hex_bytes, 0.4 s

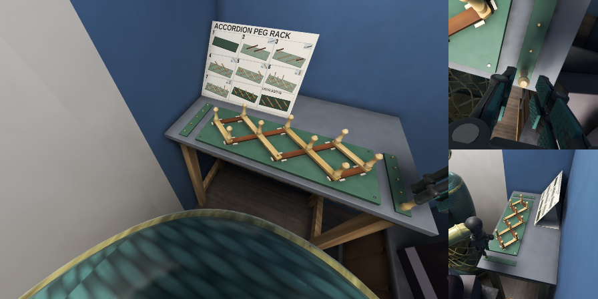R 483 358 156, 0 100 0, 91 0 -42, 32. Base. Camera 435, 0 77 64, 100 0 0

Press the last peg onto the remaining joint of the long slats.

81180489E800800800B75800800800
